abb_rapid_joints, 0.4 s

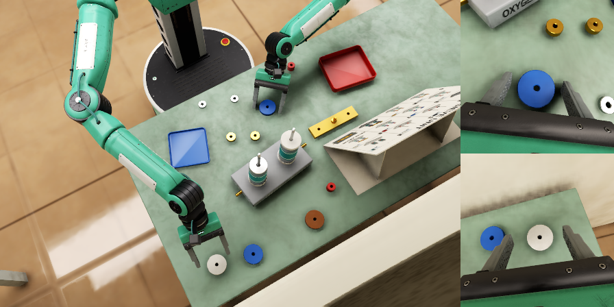R joints 79 35 -82 56 -122 51 -143, 900 -373 86, 66 -9 -74, -13 -99 0, 78. L joints 74 39 -97 118 -140 50 -130, 559 31 16, 47 -47 -75, -71 -71 0, 78. Torso joints 506. Base. Camera 1042 -342 1155, -33 15 -93, 51 86 -5
T_ROB_R: MoveAbsJ [79.4,35.0,-81.6,55.6,-122.3,50.7,-143.2], vmax, fine, tool0;
T_ROB_R: g_MoveTo 78.3;
T_ROB_L: MoveAbsJ [74.5,39.0,-97.1,117.7,-140.1,49.5,-130.0], vmax, fine, tool0;
T_ROB_L: g_MoveTo 78.4;
Set_torso [506.4];
Set_base [0.0,0.0,0.0];

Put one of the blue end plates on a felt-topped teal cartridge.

T_ROB_R: MoveAbsJ [76.7,31.0,-81.8,47.2,-121.7,45.3,-145.7], vmax, fine, tool0;
Set_base [0.1,0.0,0.0];
